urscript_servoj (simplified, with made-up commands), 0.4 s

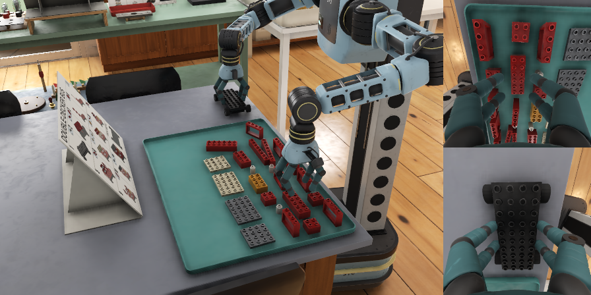R joints 57 33 -75 105 -117 93 55, 421 -91 796, 0 0 -100, -98 -21 0, 59, tips 19 -38 131, 19 38 131, -19 38 131, -19 -37 131. L joints 86 105 -102 107 -94 75 16, 321 526 837, 0 0 -100, 97 23 0, 40, tips 19 28 131, 19 -28 131, -19 -28 131, -19 28 131. Torso joints 655. Base. Camera 574 1417 1510, -6 -85 -52, -100 9 -3
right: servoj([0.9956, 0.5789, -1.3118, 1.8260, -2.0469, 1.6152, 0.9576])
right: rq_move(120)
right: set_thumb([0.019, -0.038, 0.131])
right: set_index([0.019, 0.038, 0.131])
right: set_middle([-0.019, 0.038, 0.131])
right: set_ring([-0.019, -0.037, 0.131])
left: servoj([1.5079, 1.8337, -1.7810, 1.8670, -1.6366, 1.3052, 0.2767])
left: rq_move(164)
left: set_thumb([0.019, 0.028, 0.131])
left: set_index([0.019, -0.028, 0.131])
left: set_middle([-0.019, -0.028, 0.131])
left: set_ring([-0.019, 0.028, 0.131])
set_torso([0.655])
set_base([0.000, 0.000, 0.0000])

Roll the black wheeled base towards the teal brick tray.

right: servoj([1.0041, 0.4431, -1.3356, 1.7814, -2.0709, 1.6412, 1.0416])
right: rq_move(154)
right: set_thumb([0.019, -0.031, 0.131])
right: set_index([0.019, 0.027, 0.130])
right: set_middle([-0.019, 0.027, 0.130])
right: set_ring([-0.019, -0.027, 0.130])
left: servoj([1.5081, 1.8346, -1.7807, 1.8683, -1.6366, 1.3054, 0.2774])
